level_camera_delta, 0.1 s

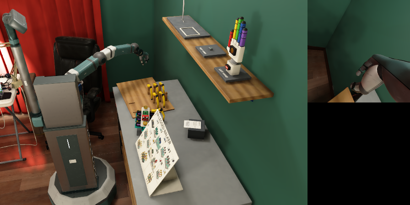R -76 1100 2153, 7 99 8, 66 -10 74, 14, tips 15 26 124, 15 67 125, 7 43 74. Base. Camera 1258, 0 58 81, 100 0 0

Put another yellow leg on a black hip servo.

R511499467499504500501t500500500i500500500m500500500 B500500500
